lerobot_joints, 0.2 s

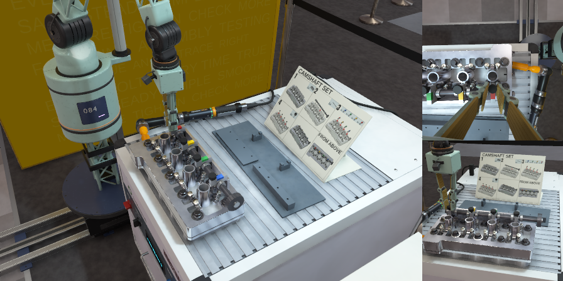R joints -21 30 132 1 19 120, 548 199 195, 0 0 -100, -99 16 0, 25. Torso joints 143. Camera 1572 -217 995, -67 39 -63, 50 87 0
{"j1.pos": -20.9, "j2.pos": 29.6, "j3.pos": 131.6, "j4.pos": 0.6, "j5.pos": 18.5, "j6.pos": 119.7, "grip.pos": 14, "t1.pos": 142.9}

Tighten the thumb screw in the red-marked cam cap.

{"j1.pos": -20.9, "j2.pos": 29.8, "j3.pos": 131.4, "j4.pos": 0.4, "j5.pos": 18.9, "j6.pos": 141.7, "grip.pos": 0, "t1.pos": 142.8}
